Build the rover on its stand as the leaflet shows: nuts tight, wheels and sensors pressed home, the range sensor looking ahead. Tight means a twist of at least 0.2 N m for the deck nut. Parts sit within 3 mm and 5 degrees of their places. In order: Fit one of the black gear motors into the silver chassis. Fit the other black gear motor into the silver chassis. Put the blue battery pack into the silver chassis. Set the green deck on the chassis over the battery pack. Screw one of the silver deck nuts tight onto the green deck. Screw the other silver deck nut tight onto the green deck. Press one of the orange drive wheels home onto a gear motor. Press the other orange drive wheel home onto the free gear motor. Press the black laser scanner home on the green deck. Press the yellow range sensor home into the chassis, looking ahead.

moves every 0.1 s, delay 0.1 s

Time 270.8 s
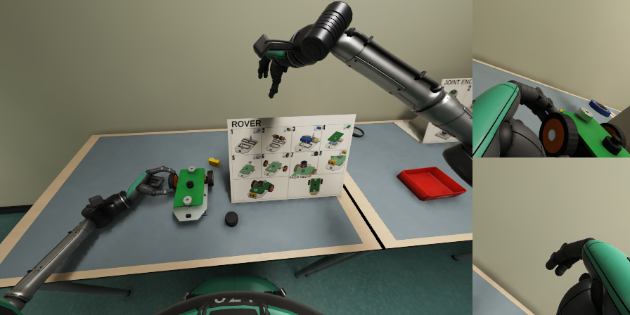C547 R524549373493593535477465591066t515506624i524587626m506587625r490540566l479539559e600543289 L442620331595526516509526404049t515485624i523421625m507421625r490457556l478458551e397589222 E498542

L510500500
L513500500
L515500500
L518500500t503466491i499517497
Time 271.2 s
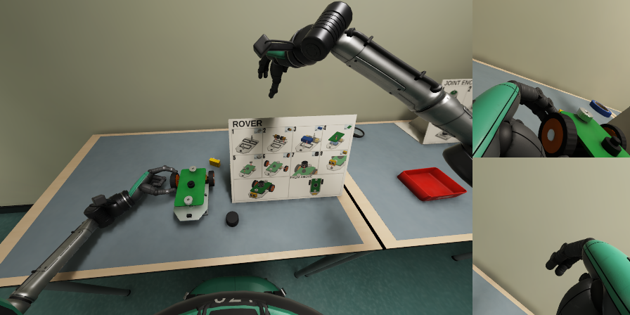C547 R525549373493593535477465591066t515506624i524587626m506587625r490540566l479539559e600543289 L444620332595526517510526404049t514485624i523421625m507421625r490457556l478458551e399591222 E498542

L517500500t504464490m499517495
Lt504463490i499518497m499518495
L511500499t505462489
L507500499
L503501499
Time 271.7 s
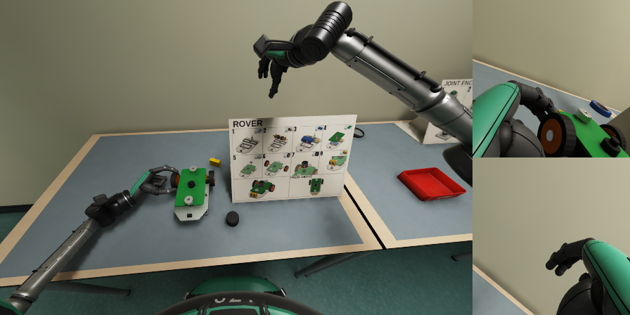C547 R525549373493593535477465591066t515506624i524587626m506587625r490540566l479539559e601543289 L444620332595526517510526404049t513485624i523422625m506421625r490457556l478458551e399591222 E498542

L500501498
L496500498
L494500499t504463490
L494500499t503464491i499518497
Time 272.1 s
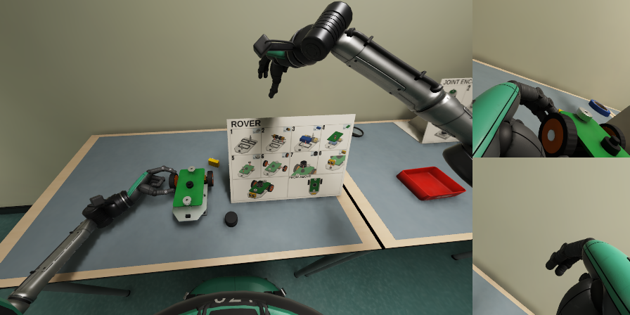C547 R524550373492594535477465591066t515506624i524587626m506587625r490540566l479539559e600543289 L442620331595526516509526404049t514485624i524421625m506421625r490457556l478458551e398591221 E498542

Lt502465491i499517497m500517496
hold
Lt501468492i498516497m500516496
R499500498500499500500 Lt501476495i498511498m500512497
R496501493500495498500 L499499500t500492499i500504500m500504499
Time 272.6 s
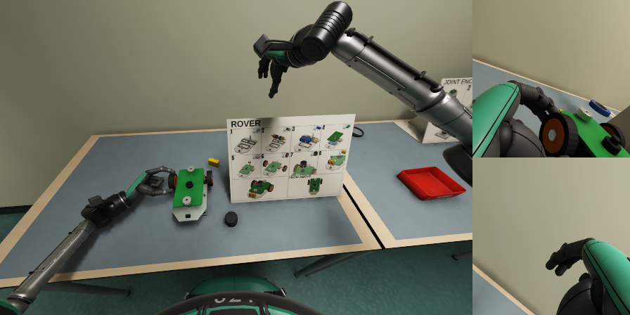C547 R524550373492593535477465591066t515506624i524587626m506587625r490540566l479539559e599543289 L441620331595526516509526404049t515485624i524421625m506421625r490457556l478458551e398591221 E498542

R494504485500489496500 L502499500t500501500i501500500m500499500
R489507475500481494500 L502500500t500501500i500499500m500499500
R487511466501474493500 L502500500500501499500t500501500i500498500m500498500
R486516461501470492500 Lt500501500i500498500m500498500
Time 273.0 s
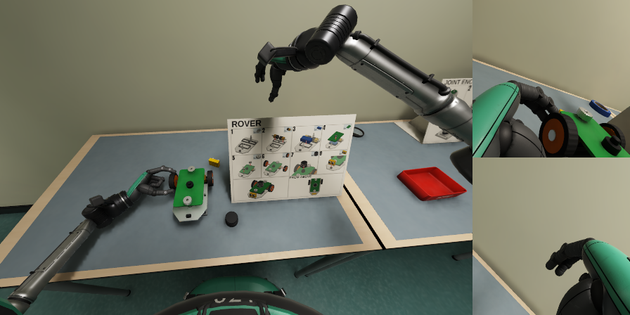C547 R522551368492594534462466586066t515506624i524587626m506587625r490540566l479539559e602543287 L442620331595526516510526404054t515488624i525420625m507419625r490457556l478458551e399591221 E498542

R486520460501469492500 L499499499500500501500t500506500i500494500m500495500r500501501l500501501
R485526459500468492500 L492499499t500510500i500490500m500490500r500501502
R484530459501468492500 L483499498500500500500t500508500i499493500m500492500r500502506l500501503
R483534459501468492500 L473496492t500503500i499498500m500497500r500501504l501502506e499499494
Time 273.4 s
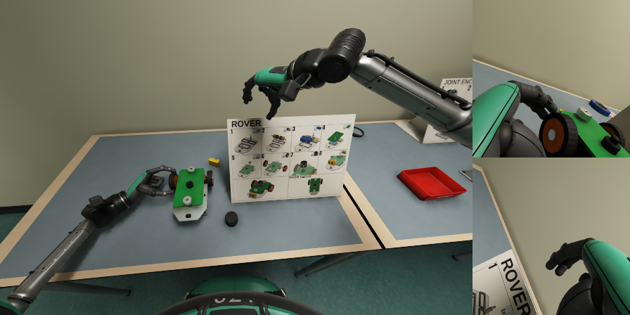C547 R516560351490594531426472561066t515506624i524587626m506587625r490540566l479539559e608546281 L441620331595526516509526404065t515493625i524413625m507413625r490458557l478459552e398590221 E498542

R483537459501467492500 L466491484m500501500e495494487
R484540459500467492500 L464484473t500499500r500502503l500500503e494490476
R484541459500468492500 L466478466l500500502e495488470
R484545458498468491500 L474480468r500501503
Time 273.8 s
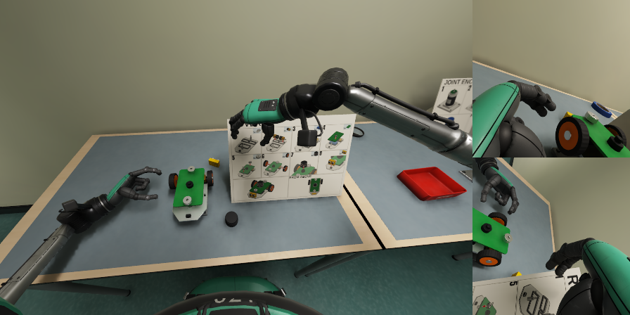C547 R509575335488595528404482521066t515506624i524587626m506587625r490540566l479539559e610550278 L428617325595526516509526404071t515496624i524411625m507410625r490460562l478461558e396588216 E498542

R484547460497468491500 L482485477
R483549462494469491500e480515514 L491492488r500499501l501500501
R483552464492470490500 Lr500499501
R485552467491471490500 Lr500499501
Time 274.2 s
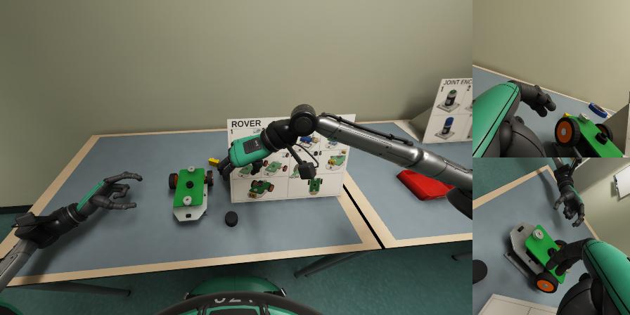C547 R503594318490598518403494477066t515506624i524587626m506587625r490540566l479539559e604556281 L420610315595526516510526404071t515496624i523411625m507410625r490461565l478461559e395584207 E498542

R487549470490474491500
R489539476492480494500
R492527482494486496500
R496515490497493498500
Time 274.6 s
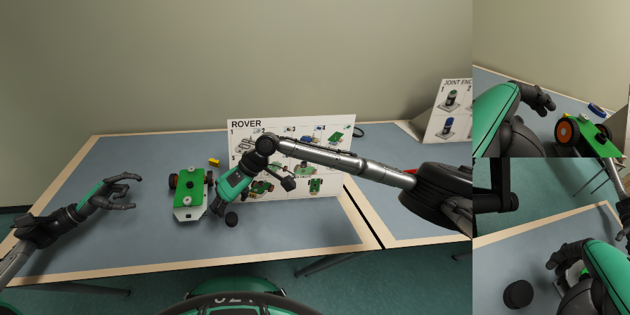C547 R497614305498600503418500443066t515506624i524587626m506587625r490540566l479539559e592564287 L420610315595526516509526404071t515496624i523411625m507410625r490460566l479461560e395584207 E498542

R499505497499497499500
hold
hold
R502508502t500503500i500498500m500497500
